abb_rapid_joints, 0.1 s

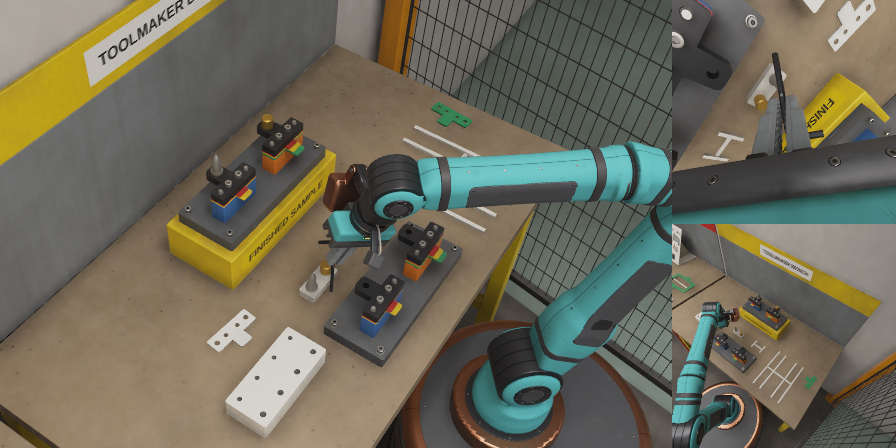R joints -29 -24 117 -7 66 78, 450 188 156, 36 7 -93, 67 67 31, 6. Camera 147 1043 1292, 22 -62 -76, -91 -41 7
MoveAbsJ [-29.2,-23.7,117.2,-7.2,66.1,77.7], vmax, fine, tool0;
g_MoveTo 6.2;

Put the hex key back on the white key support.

MoveAbsJ [-21.2,-23.8,117.0,1.2,68.3,74.4], vmax, fine, tool0;
g_MoveTo 0.0;
